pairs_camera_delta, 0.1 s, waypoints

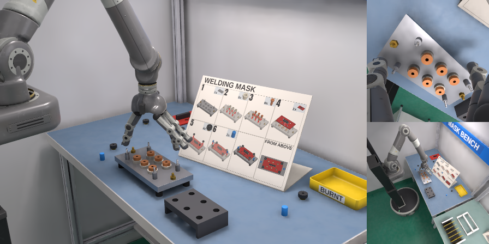R -108 67 1484, 3 93 36, 96 7 -26, 152, tips 0 -90 177, 30 122 159, 0 88 179, -30 124 157. Base. Camera 685, -3 -93 -36

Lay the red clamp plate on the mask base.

position x=-3 y=-6 z=-1 rotation rx=+0.5 ry=+0.1 rz=+0.7 grip=-3 thumb thumb_x=+0 thumb_y=+6 thumb_z=-1 index index_x=+0 index_y=+3 index_z=-3 middle middle_x=+0 middle_y=-7 middle_z=-1 ring ring_x=+0 ring_y=+0 ring_z=+0 | base forward=-1 left=+0 turn_left=+0.0
